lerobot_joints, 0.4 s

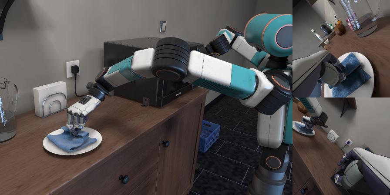R joints 119 30 -88 134 -120 83 -91, 439 37 186, 24 9 -97, 91 33 26, 26, tips 15 27 122, 24 68 123, 6 68 123, -9 32 79, -18 32 71. L joints -53 136 35 79 73 -80 117, 615 494 43, 2 17 -98, -11 -98 -17, 0, tips 16 -42 120, 23 -57 122, 6 -55 122, -8 -28 64, -17 -31 56. Torso joints 292. Camera -11 1028 469, 50 -80 -34, -83 -55 6
{"right_j1.pos": 119.1, "right_j2.pos": 30.4, "right_j3.pos": -87.8, "right_j4.pos": 134.3, "right_j5.pos": -119.8, "right_j6.pos": 82.7, "right_j7.pos": -91.2, "right_grip.pos": 28, "right_thumb_x.pos": 15.2, "right_thumb_y.pos": 27.2, "right_thumb_z.pos": 121.7, "right_index_x.pos": 24.0, "right_index_y.pos": 68.0, "right_index_z.pos": 122.6, "right_middle_x.pos": 6.4, "right_middle_y.pos": 68.1, "right_middle_z.pos": 122.8, "right_ring_x.pos": -8.7, "right_ring_y.pos": 31.6, "right_ring_z.pos": 78.7, "right_little_x.pos": -18.0, "right_little_y.pos": 32.2, "right_little_z.pos": 70.7, "left_j1.pos": -53.4, "left_j2.pos": 135.8, "left_j3.pos": 35.5, "left_j4.pos": 78.9, "left_j5.pos": 72.5, "left_j6.pos": -79.9, "left_j7.pos": 116.6, "left_grip.pos": 0, "left_thumb_x.pos": 16.2, "left_thumb_y.pos": -42.2, "left_thumb_z.pos": 120.4, "left_index_x.pos": 23.0, "left_index_y.pos": -57.0, "left_index_z.pos": 121.7, "left_middle_x.pos": 6.3, "left_middle_y.pos": -55.2, "left_middle_z.pos": 122.1, "left_ring_x.pos": -7.8, "left_ring_y.pos": -28.4, "left_ring_z.pos": 63.9, "left_little_x.pos": -17.3, "left_little_y.pos": -30.8, "left_little_z.pos": 56.5, "t1.pos": 291.9}

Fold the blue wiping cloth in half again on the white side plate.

{"right_j1.pos": 119.1, "right_j2.pos": 30.4, "right_j3.pos": -87.8, "right_j4.pos": 134.3, "right_j5.pos": -119.8, "right_j6.pos": 82.7, "right_j7.pos": -91.2, "right_grip.pos": 28, "right_thumb_x.pos": 15.2, "right_thumb_y.pos": 27.3, "right_thumb_z.pos": 121.7, "right_index_x.pos": 23.7, "right_index_y.pos": 67.8, "right_index_z.pos": 122.5, "right_middle_x.pos": 6.5, "right_middle_y.pos": 68.4, "right_middle_z.pos": 122.7, "right_ring_x.pos": -8.7, "right_ring_y.pos": 31.5, "right_ring_z.pos": 78.1, "right_little_x.pos": -18.3, "right_little_y.pos": 32.4, "right_little_z.pos": 71.0, "left_j1.pos": -53.4, "left_j2.pos": 135.8, "left_j3.pos": 35.5, "left_j4.pos": 78.8, "left_j5.pos": 72.5, "left_j6.pos": -79.9, "left_j7.pos": 116.5, "left_grip.pos": 35, "left_thumb_x.pos": 14.9, "left_thumb_y.pos": -23.2, "left_thumb_z.pos": 122.4, "left_index_x.pos": 23.2, "left_index_y.pos": -71.2, "left_index_z.pos": 122.8, "left_middle_x.pos": 6.1, "left_middle_y.pos": -71.9, "left_middle_z.pos": 123.0, "left_ring_x.pos": -8.8, "left_ring_y.pos": -30.4, "left_ring_z.pos": 73.9, "left_little_x.pos": -18.1, "left_little_y.pos": -32.5, "left_little_z.pos": 69.9, "t1.pos": 291.9}
